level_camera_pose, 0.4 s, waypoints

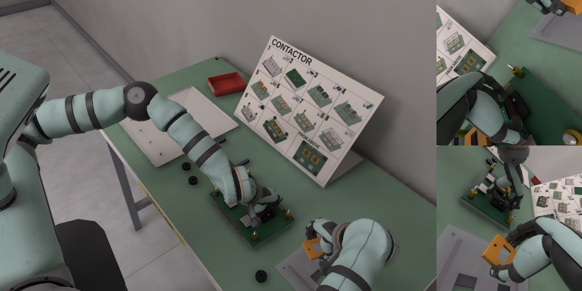R 227 716 391, 0 100 0, -28 0 96, 39, tips 13 13 104, 18 64 105, 4 65 105. L 124 764 514, 0 100 0, -83 0 -56, 21, tips 14 -16 90, 14 -63 91, 5 -37 62. Base. Camera 1647, 0 70 71, 100 0 0
R557679348500600500472500596039t500500500i500500500m500500500 L531691378500600500417500444021t500500500i500500500m500500500 B500500500

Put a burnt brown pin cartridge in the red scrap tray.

R557679348500600500472500596024t500521495i499487498m499493498 L531691378500600500417500444014t500495500i500505500 B500499500
